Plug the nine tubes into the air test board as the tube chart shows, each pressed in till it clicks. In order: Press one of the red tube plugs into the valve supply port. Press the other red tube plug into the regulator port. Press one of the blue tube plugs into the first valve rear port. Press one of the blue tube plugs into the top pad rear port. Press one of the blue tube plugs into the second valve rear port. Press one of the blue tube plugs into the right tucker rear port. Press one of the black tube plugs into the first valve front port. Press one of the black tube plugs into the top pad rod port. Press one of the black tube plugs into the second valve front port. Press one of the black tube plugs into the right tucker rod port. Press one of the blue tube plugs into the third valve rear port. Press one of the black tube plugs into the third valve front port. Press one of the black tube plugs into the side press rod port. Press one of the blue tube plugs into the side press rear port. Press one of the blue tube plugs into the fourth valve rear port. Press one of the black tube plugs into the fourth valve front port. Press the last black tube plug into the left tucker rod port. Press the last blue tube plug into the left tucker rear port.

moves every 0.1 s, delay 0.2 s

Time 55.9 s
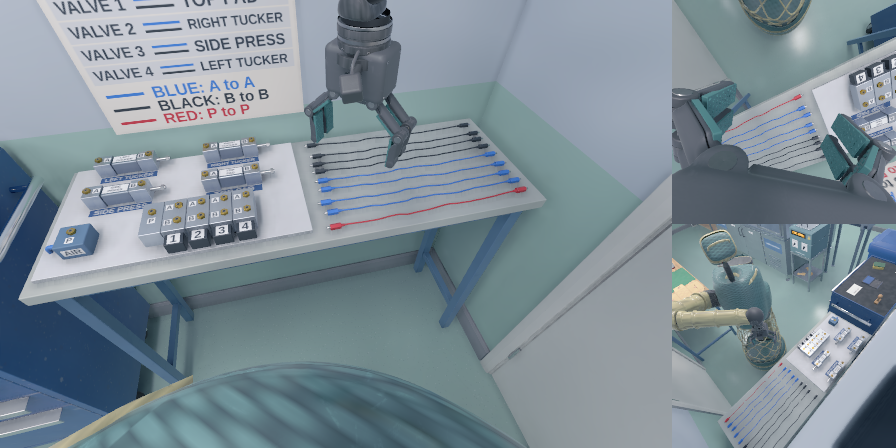C549 R509576358501600500413500550112e613504300 E530549

hold
R500498500
R500494500e500494500
R500488500e500488500
R499482500e500482500
R499478500e500480500
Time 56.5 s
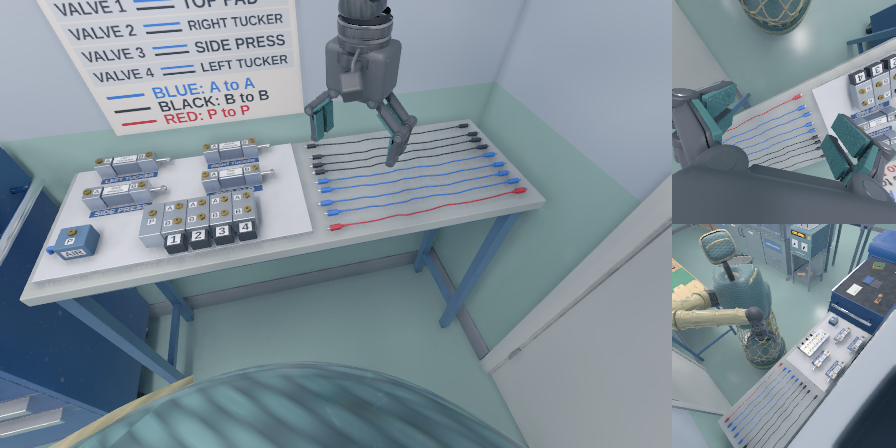C549 R509575358500600500413500550112e613505300 E530549

R500474500e500477499
R500475500e500477499
R500478500e500478500
R499480500e500479500
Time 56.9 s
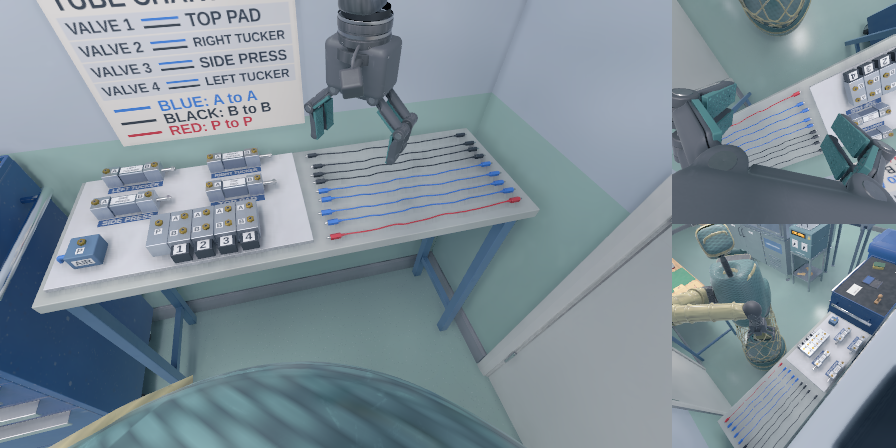C549 R509574358500600500413500550112e613505300 E530549

R499480500e500480500
R500480500e500480500
R500479500e500480500
R500480500e500480500
